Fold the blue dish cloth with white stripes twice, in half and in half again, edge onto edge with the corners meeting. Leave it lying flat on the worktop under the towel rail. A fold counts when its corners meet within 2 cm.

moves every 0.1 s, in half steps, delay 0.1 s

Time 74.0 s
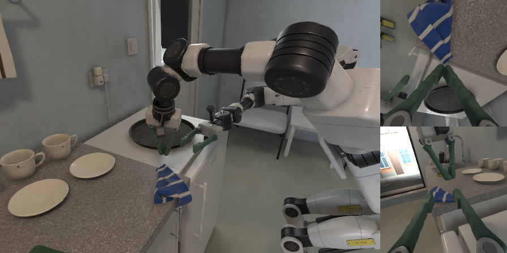C526 R500605420441504419419500559045e592597543 L484602406499598521403493525000e552513353

hold
L500502500499502498500
L500500500
L500500500500500500500
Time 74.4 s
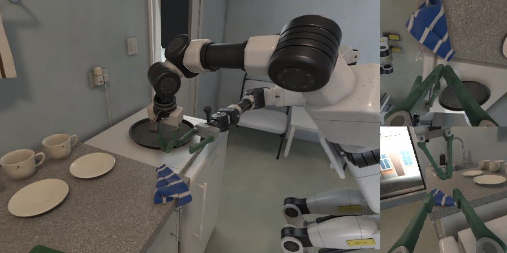C526 R499605419441502419419500559045e592597542 L485600406501598521407493536000e553512354

hold
R500500500500500500540 L500500500500500500520
R506502500500500500540 L494504500499490498500
R516502498500498500540 L484510502499474498500
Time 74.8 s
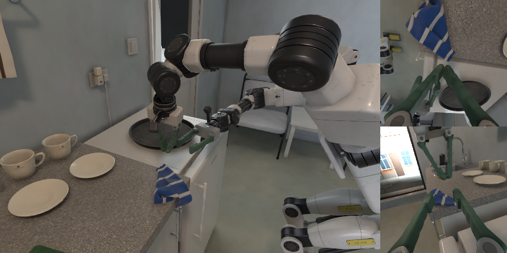C526 R499605419441502419419500559051e592597542 L484600406501598521406493533009e552513354

R527504498502498499540 L475516503497456497500
R533506498502498499536 L468522502497442497500
R537506496 L467528504499438496500
R539508495500496500500 L469532504500436496500
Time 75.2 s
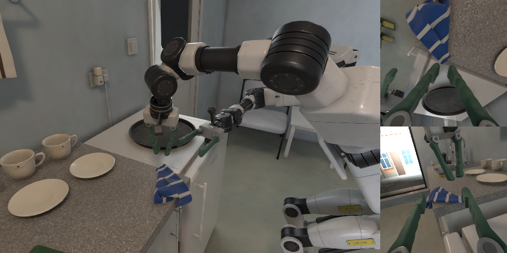C526 R505606419442503418418500558099e594598545 L479604406496598519400496499020e548517356

R538506493 L473536502501434497500
R537506496502496499500 L477538503502436499500e480536488
R539506495501496497500 L483540500502436499500
R539506495501496497500 L487542501504436499500
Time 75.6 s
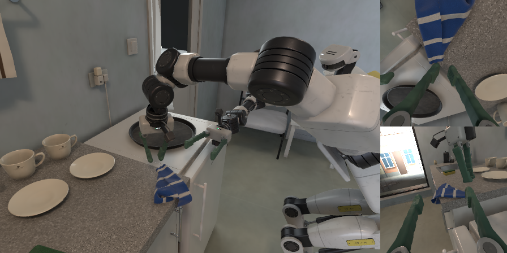C526 R514608418444504417417500556100e595600549 L473612407490598516412499452020e544524355

R533506498 L492534501502456499500
R525506499500498500500 L497526499500482500500
R514504499 L500522500
R506502498 L500522500
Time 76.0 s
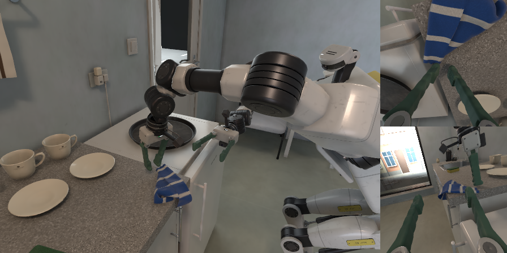C526 R521609417446505416416500554100e597601551 L472620407487598514428500430020e542528354

L500518500
L500514500
hold
hold
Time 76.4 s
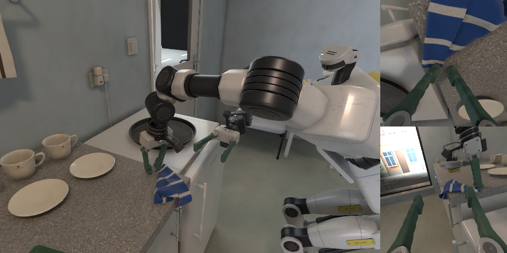C526 R521609417446505416416500554100e597601551 L472623407486598514428500430020e542529354

hold
L495504498
L488504496
L479504495
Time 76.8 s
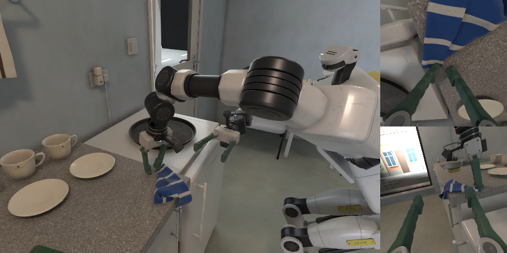C526 R521609417446505416416500554100e597601551 L470623407487598514428500430020e541529355

L471504492
L466504490501500502500
L464504491
L466504490
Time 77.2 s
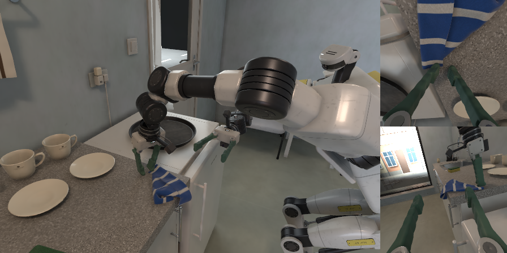C526 R521609417446505416416500554100e597601551 L464623405486598514428500430020e539531359

L468504491
L474504493
L481504497
L490504497
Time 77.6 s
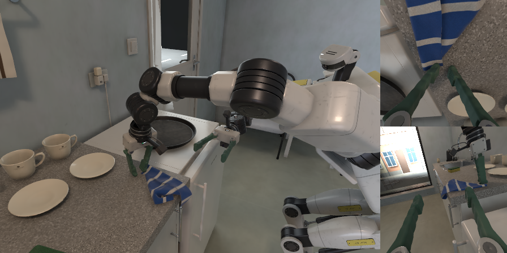C526 R521609417446505416416500554100e597601551 L459623404486598514428500430020e538532363

hold
hold
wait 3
L493502498503500501500
L485502500504500505500
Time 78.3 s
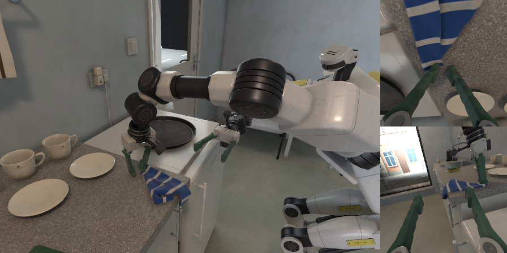C526 R521609417446505416416500554100e597601551 L458623404486598515428500430020e538533363

L478502500508500510500
L477502501511500511500
L477502501508500510500
L481502501507500506500
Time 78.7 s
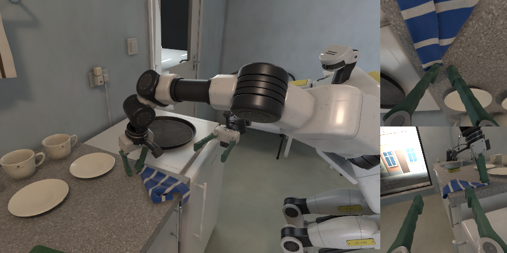C526 R521609417446505416416500554100e597601551 L454622404480596521428500430020e538534358

R498500501 L487502501
L496502500501500502500
hold
hold
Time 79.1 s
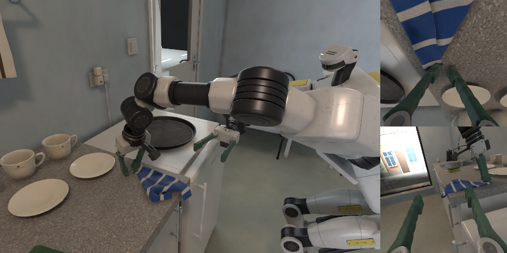C526 R521609417446505416416500554100e597601551 L452622404479595522428500430020e538535357

hold
L495504493499496503500
L492504486499492503500
L489504477497488503500e499510487
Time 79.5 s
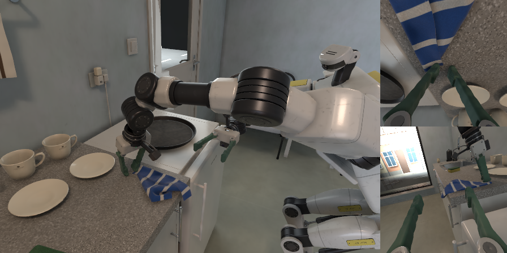C526 R521609417446505416416500554100e597601551 L452622403477595522430499429020e538535356

L484504470496482506500e500508485
L482504466495480509500
L483504464495480509500
L484504465496482506500
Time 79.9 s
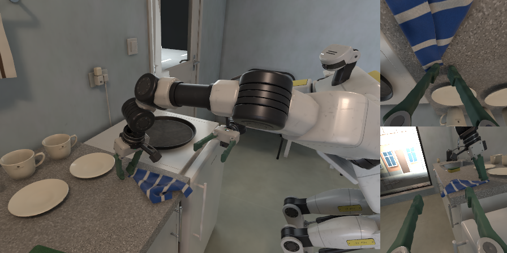C526 R521609417446505416416500554100e597601551 L449622397470594516440494420020e539535353

L484504470496484506500
L487506479498488505500
L494506485497492503500
L496506491
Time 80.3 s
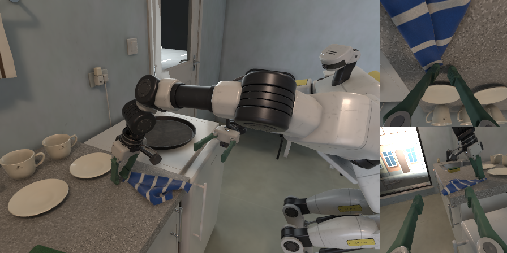C526 R521609417446505416416500554100e597601551 L446622392465593511449491415020e539535352

hold
hold
L499492496500498500500
L499478496504494499522
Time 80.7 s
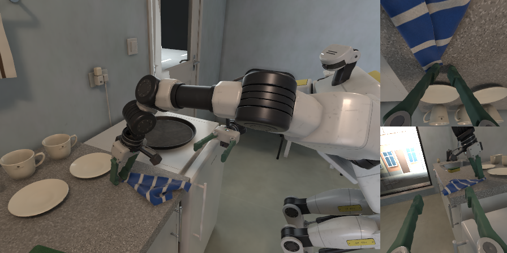C526 R521609417446505416416500554100e597601551 L446621391465593510450491414020e539535352

L501458497508486499500
L507446497512476497500
L514444492517462495500
L517446489523450493500
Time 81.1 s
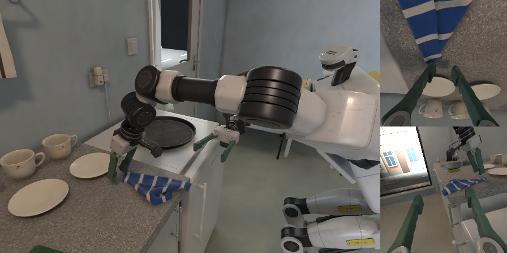C526 R521609417446505416416500554100e597601551 L447612390465593512463498407042e542531349

L523450487530438488500e514496471
L528454485533426487500e514502464
L533460480536418483500e518504458
L539464478540414482500e520506453
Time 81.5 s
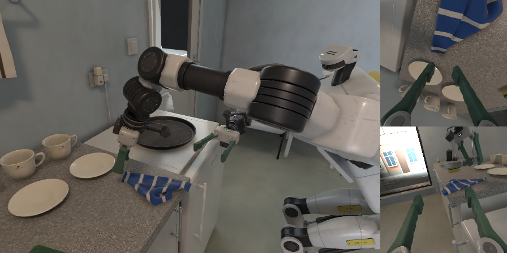C526 R521609417446505416416500554100e597601551 L452601387465592516514522403042e546531341

L541472479539414480500e521512451
L541476479539416480500e520516451
L543482479542418477500
L546488480544420476500
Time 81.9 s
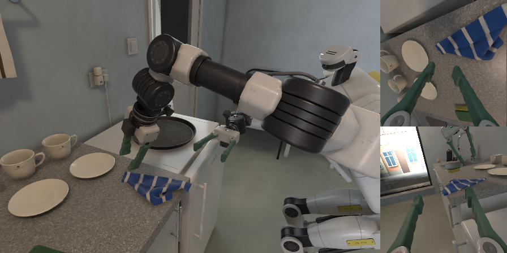C526 R521609417446505416416500554100e597601551 L461595382466591522571541443042e551535328

L546490480546424475500e539524435
L548492479548430475500e550522431
L550498480550434474500e556530429
L552504479551438471500e555552427
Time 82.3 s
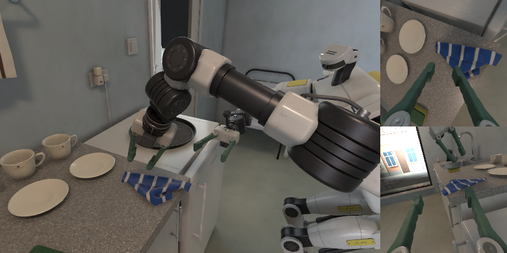C526 R521609417446505416416500554100e597601551 L472593377466587535594534506042e562541313

L553506481554442468500e552572430
L551510482555442465500e554580436
L552514484556442463500
L551514486555444459500
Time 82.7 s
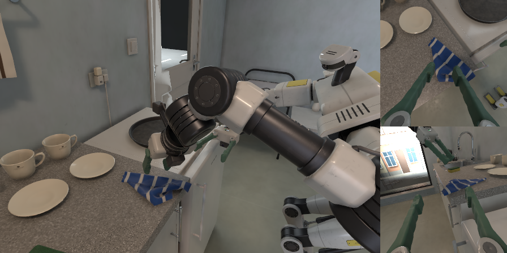C526 R521609417446505416416500554100e597601551 L484595373465577553583499556042e574559298

L551520486557446458500
L547522488559450459500
L545524489560456461500e580610473
L543526489561460465500e588616483
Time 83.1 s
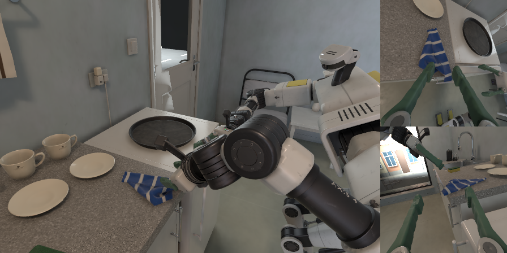C526 R521609417446505416416500554100e597601551 L494599371461561569547448572042e590582290

L543530494563466469500e591626496
L540530497562474473500e588624510
L536534499560480476500
L534540504557484480500
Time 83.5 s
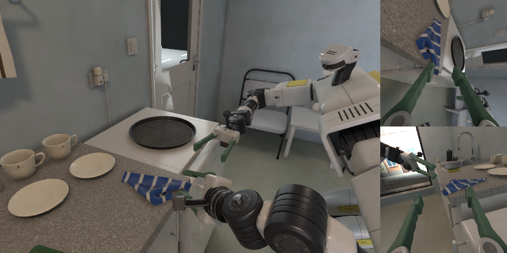C526 R521609417446505416416500554100e597601551 L504606369454535582515413546042e609609292

L530542510552490486500
L525544514542494492500
L517546521533496496500
L505544530524498495500
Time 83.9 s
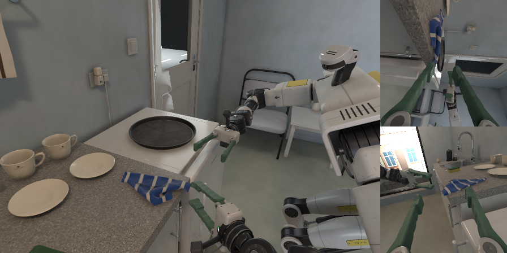C526 R521609417446505416416500554100e597601551 L510615372450509586504401513042e623630302

L496536534517500495500
L492526529511500496500
L490514519506500498500
L495506509
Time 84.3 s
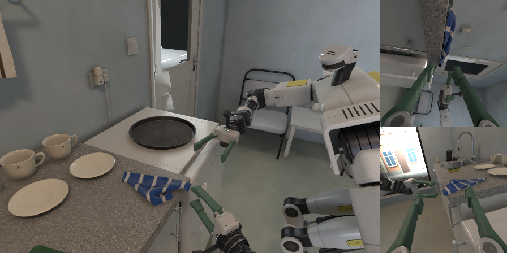C526 R521609417446505416416500554100e597601551 L509622378450500586500400500042e623636308

hold
hold
L495500509500500500497
L488500520
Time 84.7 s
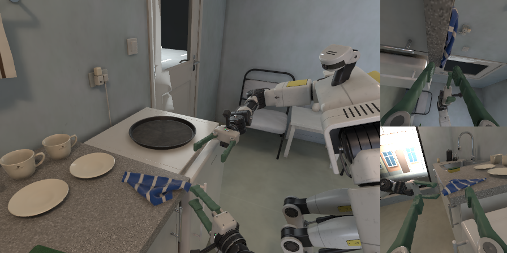C526 R521609417446505416416500554100e597601551 L508622379450500586500400500042e622636308

L484498530
L481498533
L482498531
L487500522
